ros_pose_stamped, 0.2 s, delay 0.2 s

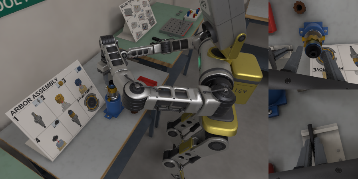R 557 -100 820, 13 48 -87, 97 -25 0, 8. L 509 77 1032, 0 0 -100, 52 85 0, 46. Base. Camera 241 727 1642, 16 -70 -70, -97 -23 1
right_pose: {position: {x: 0.5569, y: -0.0998, z: 0.8204}, orientation: {x: -0.765, y: -0.590, z: -0.204, w: 0.157}}
right_gripper: {position: 0.0081}
left_pose: {position: {x: 0.5087, y: 0.0771, z: 1.0319}, orientation: {x: 0.269, y: 0.963, z: 0.000, w: 0.002}}
left_gripper: {position: 0.0457}
base: {forward: 0.0000, left: 0.0000, turn_left: 0.000}

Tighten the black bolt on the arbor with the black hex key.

right_pose: {position: {x: 0.5564, y: -0.0983, z: 0.8455}, orientation: {x: -0.767, y: -0.576, z: -0.214, w: 0.184}}
right_gripper: {position: 0.0000}
left_pose: {position: {x: 0.5082, y: 0.0763, z: 1.0533}, orientation: {x: 0.244, y: 0.970, z: -0.010, w: 0.001}}
